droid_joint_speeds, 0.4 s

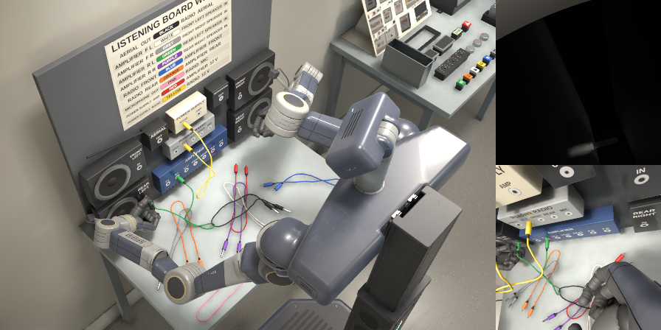R joints -29 107 111 95 -78 -101 -26, 465 -123 278, -38 82 -43, 76 1 -65, 13, tips 18 27 106, 17 66 108, 7 43 74, -10 40 66, -21 39 60. L joints 34 54 -47 31 94 -83 93, 624 199 105, 32 -95 3, 17 9 98, 1, tips 15 -35 106, 19 -56 108, 7 -46 62, -10 -43 55, -22 -42 51. Torso joints 570. Base. Camera -273 718 1571, 42 -45 -79, -71 -70 2

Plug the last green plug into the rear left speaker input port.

[-0.01, 0.01, -0.01, 0.02, 0.00, -0.01, -0.01, 0.87, 0.000, 0.000, 0.000, 0.000, 0.000, 0.000, 0.000, 0.000, 0.000, 0.000, 0.000, 0.000, 0.000, 0.000, 0.000, 0.06, -0.04, -0.03, 0.12, -0.01, 0.00, 0.05, 1.00, 0.000, 0.000, 0.000, 0.000, 0.000, 0.000, 0.000, 0.000, 0.000, 0.000, 0.000, 0.000, 0.000, 0.000, 0.000, -0.001, 0.001, 0.000, -0.001]
